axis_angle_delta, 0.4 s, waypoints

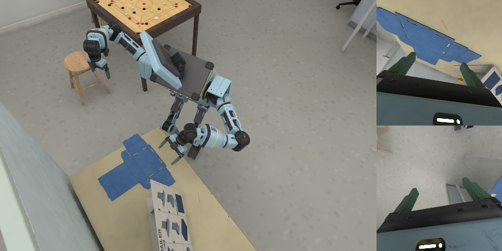R 355 -445 1085, 0 0 -100, 0 100 0, 110. L 577 168 947, 57 -39 -73, 35 91 -21, 110. Base. Camera 1119 544 2251, -50 -23 -83, -48 88 4

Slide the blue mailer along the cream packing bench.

right position: 0.0 0.0 0.0
left position: 0.1 -1.5 -0.8; rotation: 0.97 -0.18 -0.14 5.9
base: 0.0 0.0 0.0
